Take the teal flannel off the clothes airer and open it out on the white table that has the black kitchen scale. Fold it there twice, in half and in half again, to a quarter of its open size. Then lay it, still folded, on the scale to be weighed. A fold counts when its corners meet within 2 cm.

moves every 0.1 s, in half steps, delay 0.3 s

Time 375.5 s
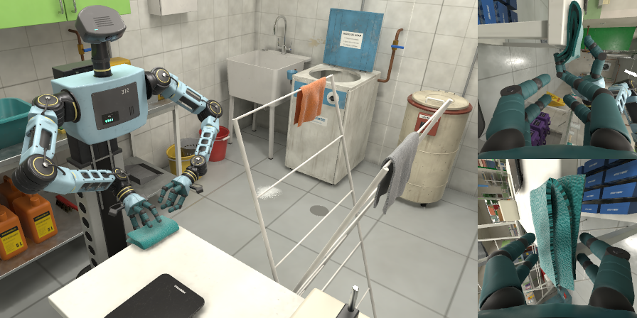C529 R429712508565550442463587533064t519460631i519540631m481540631r481460631e355646486 L436712542451531419484405473020t519518631i519482631m481483631r481517631e469664657

R500498500
hold
hold
R499496501t500502500i500497500m500497500r500504500
R499494501t500509499i500486499m500486499r500514499
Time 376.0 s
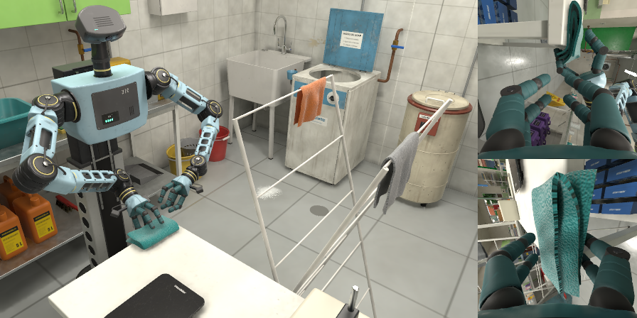C529 R431712507565550442463587533064t519460631i519540631m481540631r481460631e355646486 L436712542451531419484405473020t519518631i519482631m481483631r481517631e469664657

R499490501t500505500i500496500m500496500r500505500
R497488503t500505500i500495500m500495500r500505500
R497488503t500503499i500495499m500495499r500504499
R497490503t500509498i500485497m500484497r500515497
R496492501t500517496i500474493m500474493r500525493
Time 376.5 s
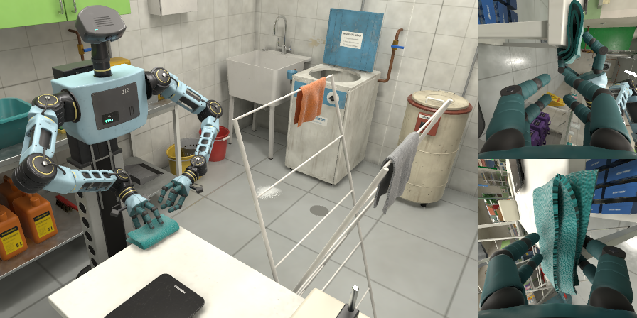C529 R431711507565550442463587533051t519466631i519533631m481534631r481468631e355645486 L436712542451531419484405473020t519518631i519482631m481483631r481517631e469664657

R496492501t500524493i500466486m500465486r500534486
R499490501t500497502i500507502m500503501r500492502
R501490499t500488504i500518505m500512504r500481506
R499496501t499486504i500523506m500516505r500477506
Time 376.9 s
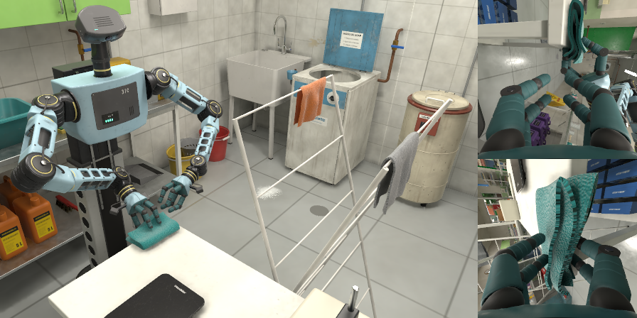C529 R430709508565550443462586533022t519479628i519518628m481522629r481484628e355645486 L436712542451531419484405473020t519518631i519482631m481483631r481517631e469664657

Rt499494501i500514503m500516504r500487502
R496504504t500499500i500514502m500516503r500497500
Ri500514502m500516503r500502500
Rt500501500m500517503r500503500
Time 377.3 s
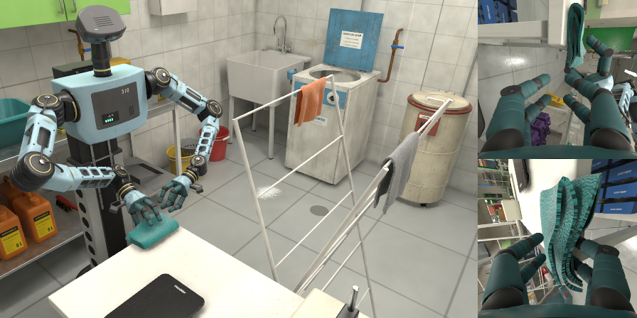C529 R430707507565549442463587533034t519471632i519521630m481521630r481471632e354644485 L436712542451531419484405473020t519518631i519482631m481483631r481517631e469664657

Ri500499500m500519502
Ri500495499m500521502
Ri500494499m500522502
Rm500523502
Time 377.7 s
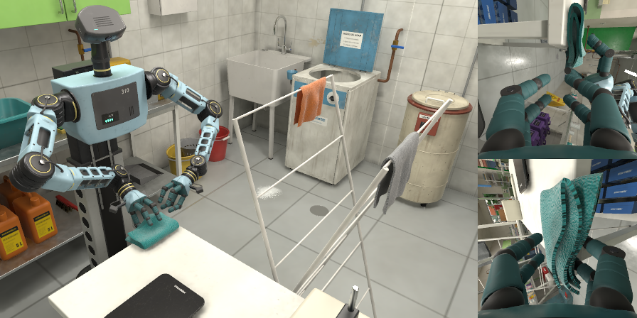C529 R430707508565549442463587533047t519471631i519534632m481521630r481471632e354644485 L436712542451531419484405473020t519518631i519482631m481483631r481517631e469664657

Rm500525502
Rm500526501
Rm500527501
Rm500528501 L500494500e510490496
R497506503m500529501 L503486500503500497500e519476494
R496504504m500530500 L507470499509502495500e536452486
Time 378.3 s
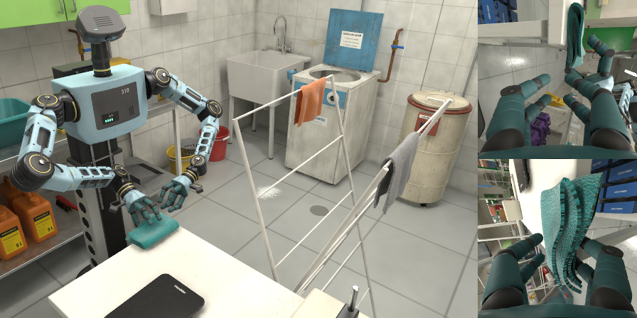C529 R430707508565549442464587533041t518471631i519529631m481522630r481471632e354644485 L436712542451531419484405473020t519518631i519482631m481483631r481517631e469664657

R496500504m500531500 L509452497515502489500
R494498503m500531500 L514438492519504488500
R497494503m500503500 L522430482522506485500
Rm500484500 L535436467526508484500
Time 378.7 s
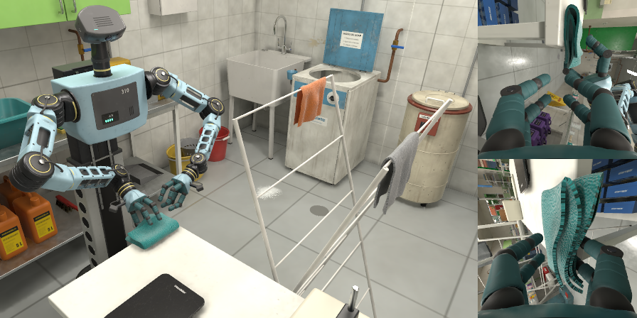C529 R430707508565549442464587533041t518471631i519528631m481527631r481471632e354644485 L436709542451534420482406471020t519518631i519482631m481483631r481518631e472661656

R497496503m500479500 L549446447529508481500
L559458432529508481500
Rm500492499 L565468420528508480500
L561474416526508481500
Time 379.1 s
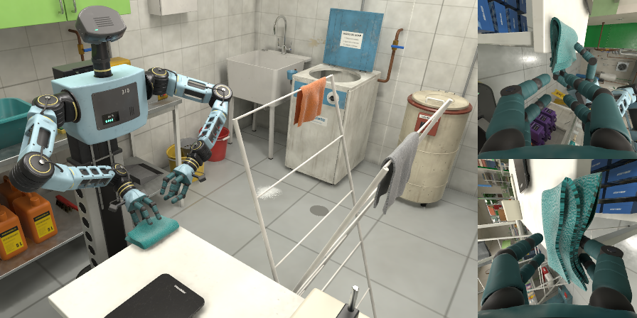C529 R429707508565550442463587533041t518471631i519528631m481540632r481471632e354644485 L440699539452547426474412460020t519518631i519482631m481483631r481518631e481643649

Rm500498500 L554480412523506481500
L537488411520506484500
L520500410516504485500
L503510410512504489500
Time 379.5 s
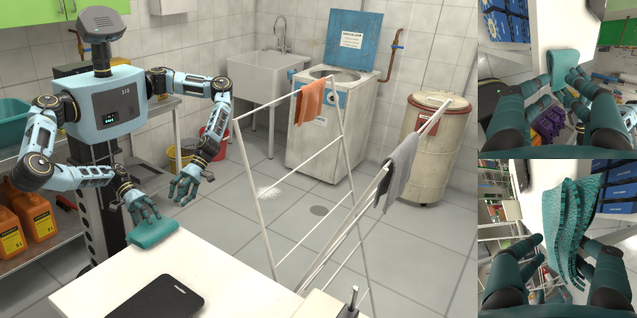C529 R429706508565550442463587533041t518471631i519528631m481529631r481471632e354644485 L451694526454563437463422449020t519518631i519482631m481482631r481518631e484629632

L491518410510502490500
L486522415509502492500
L483524420507502493500
L486526434505502493500
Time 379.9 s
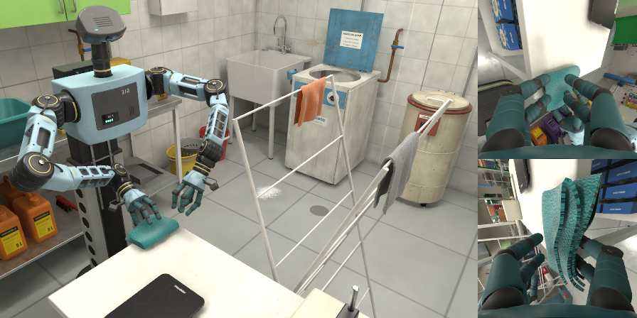C529 R429706508565550442463587533041t518471631i519528631m481528631r481471632e354644485 L455695511457572445456431443020t519518631i519482631m481482631r481518631e479627615

L486532450
L488536470
L492542486
L494538497
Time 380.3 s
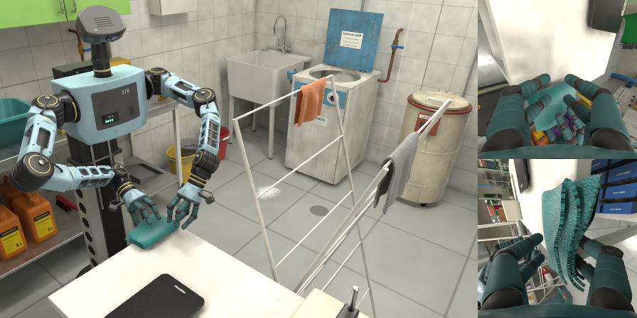C529 R429706508565550442463587533041t518471631i519528631m481528631r481471632e354644485 L453699498459576450453435441020t519518631i519482631m481482631r481518631e469632599

L496530501
L497520503
hold
L498502504501500499500
